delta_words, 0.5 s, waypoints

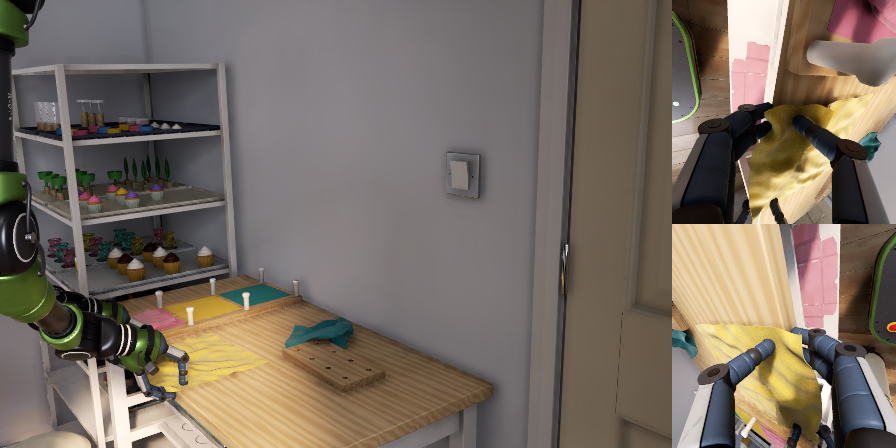R -343 599 1248, 39 85 35, -75 52 -41, 17, tips 0 -18 144, 12 15 145, -12 16 146. L -459 598 1401, 45 85 27, 62 -52 59, 20, tips 0 18 145, 12 -19 147, -12 -19 147. Base. Camera 1383, -1 21 98, 100 3 0

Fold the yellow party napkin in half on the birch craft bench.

R right 1 down 2 tipaway 0 close 4t500502500i500499500m500498500 L right 1 up 11 tipnear 2 cw 1 tipleft 3 open 1t500501500i500500500m500500500
